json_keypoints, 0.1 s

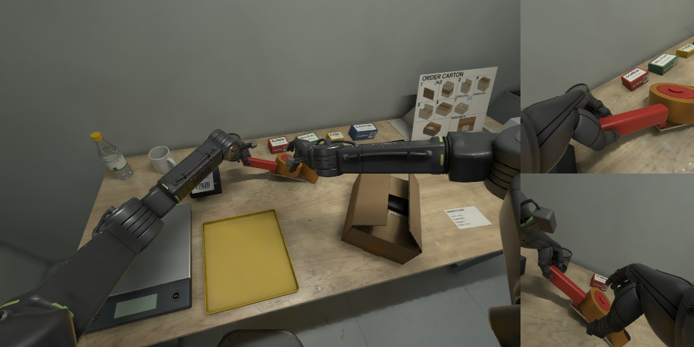R 602 -99 1073, 25 27 -93, 97 -1 25, 66, tips 13 0 104, 17 79 105, 4 79 105, -10 79 102, -22 77 91. L 671 42 995, 0 -37 -93, -99 -14 6, 16, tips 14 -26 104, 18 -55 106, 3 -54 104, -10 -54 102, -23 -50 92. Base. Head 0 49. Camera 134 -1 1539, 66 0 -75, 0 -100 0
{"right": {"points": [572.2, -131.5, 1184.6, 560.2, -98.7, 1062.0, 643.4, -99.6, 1083.8], "thumb": [12.8, 0.1, 104.3], "index": [17.3, 78.5, 105.5], "middle": [3.5, 78.9, 105.0], "ring": [-10.5, 79.3, 101.9], "little": [-22.4, 77.0, 90.9]}, "left": {"points": [670.8, 86.5, 1106.8, 653.1, 39.9, 996.1, 688.7, 45.0, 994.1], "thumb": [14.0, -25.9, 103.8], "index": [18.3, -54.6, 106.2], "middle": [3.1, -54.3, 104.3], "ring": [-10.4, -53.7, 101.5], "little": [-23.4, -50.2, 91.8]}, "base": [0.0, 0.0, 0.000], "head": [0.000, 0.849]}

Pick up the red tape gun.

{"right": {"points": [594.4, -115.1, 1161.4, 580.0, -80.8, 1039.4, 663.7, -80.5, 1060.1], "thumb": [12.9, 0.1, 104.3], "middle": [3.5, 79.2, 105.0], "ring": [-10.5, 79.1, 101.9], "little": [-23.1, 79.8, 89.4]}, "left": {"points": [672.3, 99.3, 1102.4, 661.6, 42.2, 996.8, 682.4, 45.3, 995.1], "thumb": [14.2, -53.2, 91.7], "index": [16.2, -31.6, 96.6], "middle": [3.5, -46.8, 101.3], "ring": [-10.1, -49.6, 100.4], "little": [-23.3, -50.1, 91.8]}, "base": [0.0, 0.1, 0.001], "head": [-0.002, 0.849]}
